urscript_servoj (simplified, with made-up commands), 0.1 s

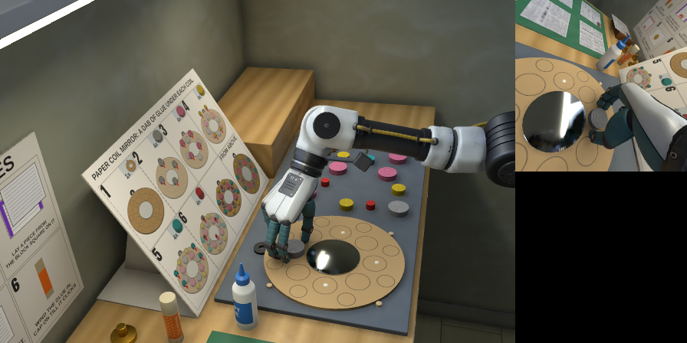R joints 20 22 82 51 -80 -53, 504 -301 30, 0 0 -100, 63 77 0, 48, tips 15 16 124, 24 79 125, 6 79 125, -10 41 61, -21 39 56. Torso joints 405. Base. Camera 465 486 684, 10 -84 -53, -99 -8 -7
servoj([0.3566, 0.3882, 1.4289, 0.8849, -1.3934, -0.9320])
rq_move(127)
set_thumb([0.015, 0.016, 0.124])
set_index([0.024, 0.079, 0.125])
set_middle([0.006, 0.079, 0.125])
set_ring([-0.010, 0.041, 0.061])
set_little([-0.021, 0.039, 0.056])
set_torso([0.405])
set_base([0.000, 0.000, 0.0000])

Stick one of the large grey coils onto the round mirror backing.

servoj([0.3489, 0.4034, 1.4731, 0.8923, -1.4123, -0.8944])
rq_move(126)
set_index([0.024, 0.080, 0.125])
set_middle([0.007, 0.080, 0.125])
set_ring([-0.010, 0.041, 0.063])
set_little([-0.021, 0.039, 0.058])
set_base([0.000, 0.000, 0.0003])
